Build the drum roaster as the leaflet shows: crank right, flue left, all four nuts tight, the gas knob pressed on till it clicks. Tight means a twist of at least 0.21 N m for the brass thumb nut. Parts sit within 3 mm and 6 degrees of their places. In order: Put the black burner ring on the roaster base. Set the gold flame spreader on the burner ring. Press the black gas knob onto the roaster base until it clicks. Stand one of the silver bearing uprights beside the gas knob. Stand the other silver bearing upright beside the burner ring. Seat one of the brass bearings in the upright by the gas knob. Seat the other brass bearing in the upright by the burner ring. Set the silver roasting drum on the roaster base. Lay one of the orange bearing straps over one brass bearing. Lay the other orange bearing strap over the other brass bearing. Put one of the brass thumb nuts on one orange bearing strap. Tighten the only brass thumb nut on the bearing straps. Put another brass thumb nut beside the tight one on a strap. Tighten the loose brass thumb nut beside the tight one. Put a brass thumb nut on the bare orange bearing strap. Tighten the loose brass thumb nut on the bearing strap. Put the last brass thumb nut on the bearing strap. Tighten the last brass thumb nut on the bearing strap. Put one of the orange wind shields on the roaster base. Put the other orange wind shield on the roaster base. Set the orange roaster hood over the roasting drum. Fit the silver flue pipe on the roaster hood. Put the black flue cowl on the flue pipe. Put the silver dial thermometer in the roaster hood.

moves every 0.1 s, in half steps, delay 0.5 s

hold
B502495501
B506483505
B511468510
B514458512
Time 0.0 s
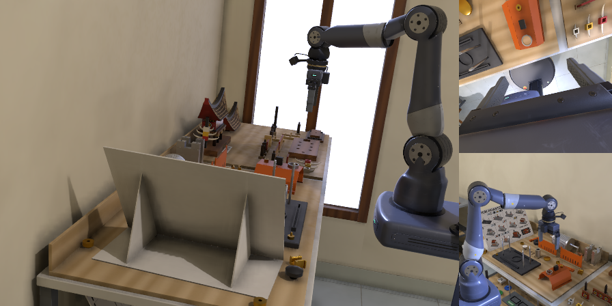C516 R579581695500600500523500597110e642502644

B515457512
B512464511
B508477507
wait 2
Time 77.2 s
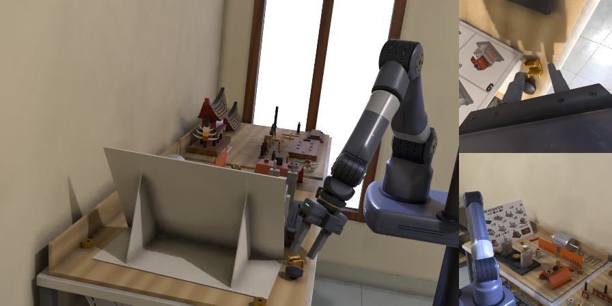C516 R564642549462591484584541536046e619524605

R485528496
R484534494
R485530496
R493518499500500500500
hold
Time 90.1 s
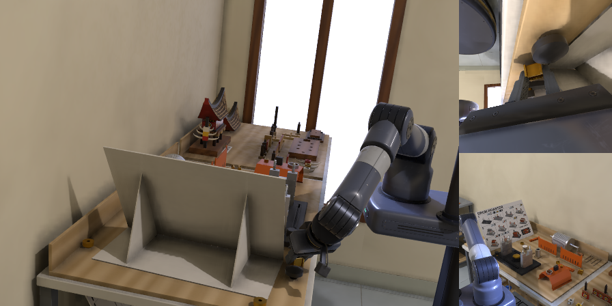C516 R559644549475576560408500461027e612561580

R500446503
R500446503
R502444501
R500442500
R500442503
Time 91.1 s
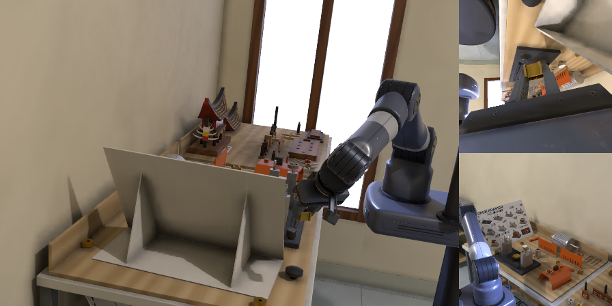C516 R559613549475576560408501461027e615548585

R480492559500464500500
R480492559500464500500
R481492560500464500500
R481492560500464500500
R481494560500464500500
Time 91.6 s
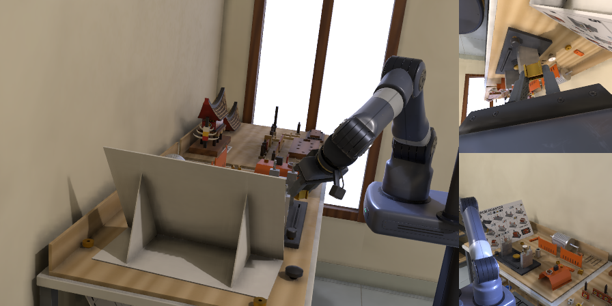C516 R555605559462576552419501441027e619531596

R483498558500464500500
R484500554500466500500
R486508548500466500500
R488518539500464500500
R490528531500466500500
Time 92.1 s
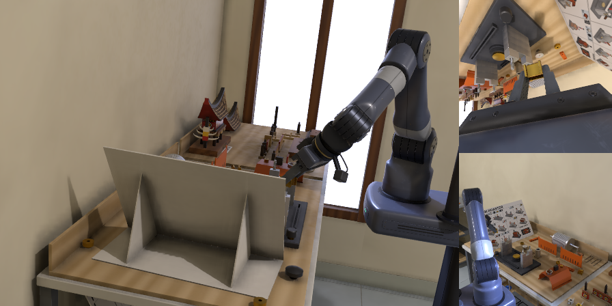C516 R549604575447576537444501417027e624516613

R494534523497472500500
R497544516498484499500
R498546512500494500500
R501530506
hold
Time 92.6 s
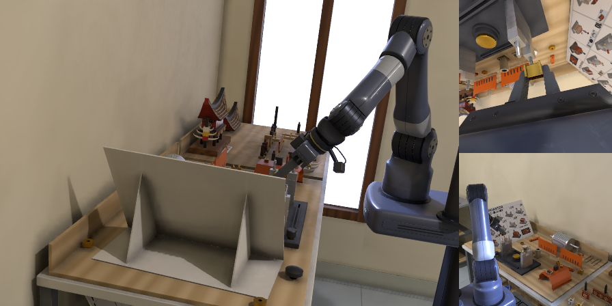C516 R545608587438576517475501403027e627510625

hold
hold
R500498503
R499498504
R498498506
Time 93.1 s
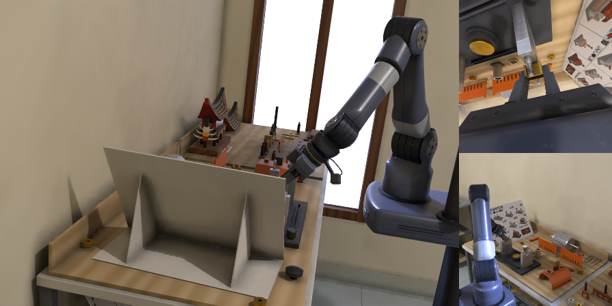C516 R545617589437577512482500402027e624511624

hold
R500502503
R502506501
R502508501
R502510501
R500510503
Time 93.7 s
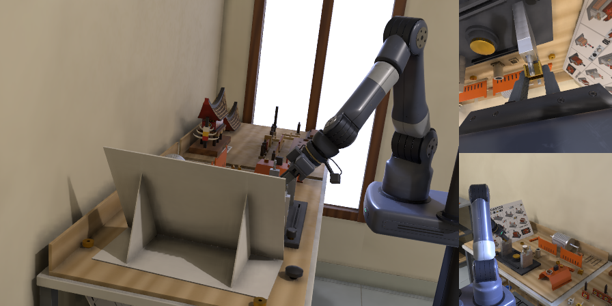C516 R544617589437577512482500402027e624511624

R500510503
R502510501
R502510501
R500510500
R500510500
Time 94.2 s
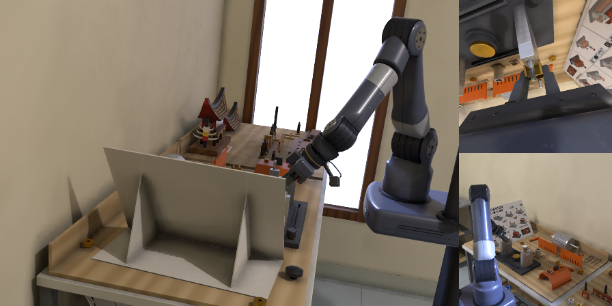C516 R544620590437577512482501402027e623512623

R500508500
hold
hold
R502498501500500500500
hold
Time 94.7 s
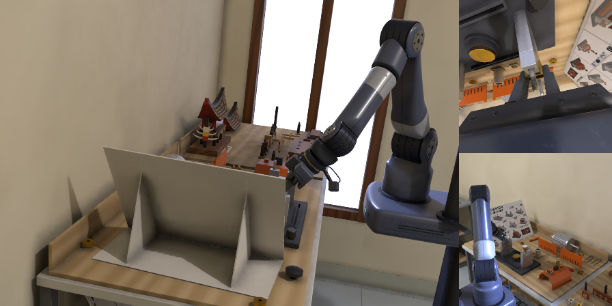C516 R544623589437577512482501402027e621513621

hold
hold
R500500503500500500515
R500500503500500500508
hold
R502498501
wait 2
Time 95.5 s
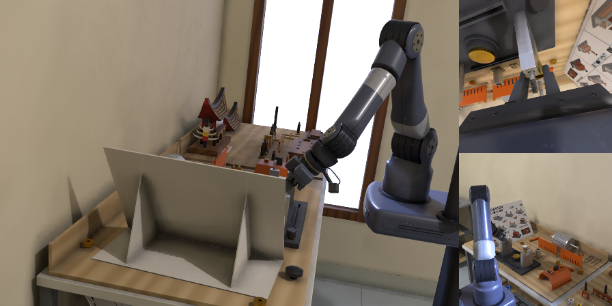C516 R544623589437576512482501402028e621514621

R518478497
R536454494
R552434497
R559426505496504499510
R548434524481520497500
R529450550467538496500
R501472577463548495500
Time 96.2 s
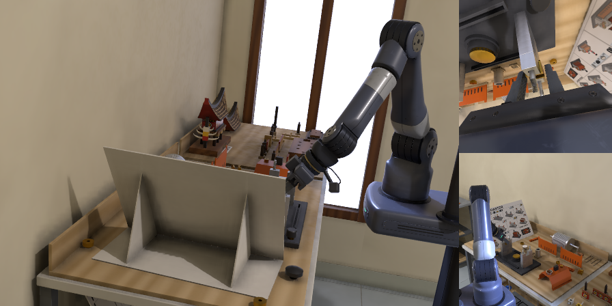C516 R547620589437576512482501402035e625511623

R483490595463548495500
R476498605464548496500
R475498609465548495500
R476500607467548493500
R476502605468548494500
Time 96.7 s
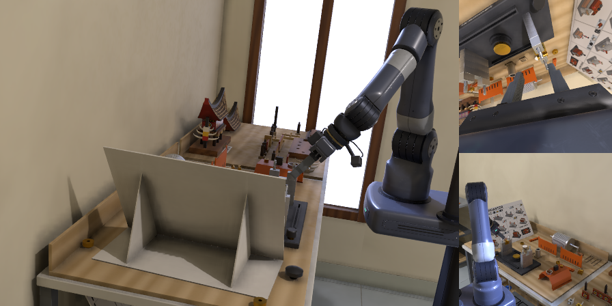C516 R558604596440579511463485408045e639503639

R474500603470550496500
R472498602471550494500
R474498603471550494500
R477500606474550494500
R477498606474550494500
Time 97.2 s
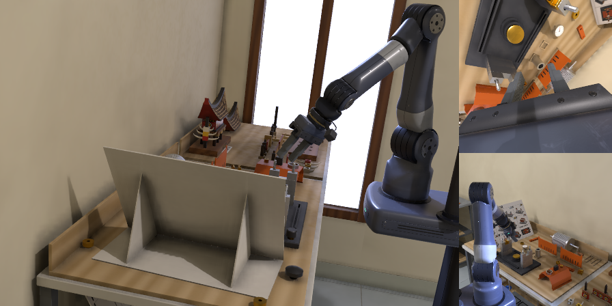C516 R551604624449586508427462443045e642501649

R476500607474552494500
R473502608477552494500
R471502606478552492500
R473502605478552492500
R475502602478552492500
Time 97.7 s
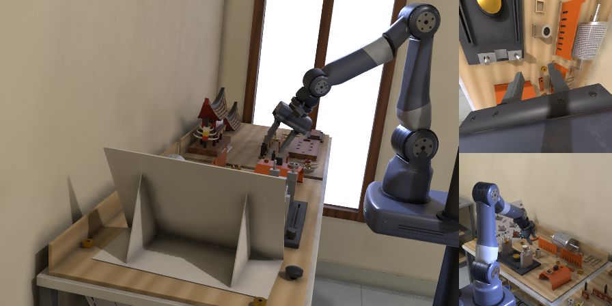C516 R544604652457590506410458495045e638502654

R474502603479554491500
R474502603481554492500
R474502603482556490500
R475506599482558490500
R476524589482560490500
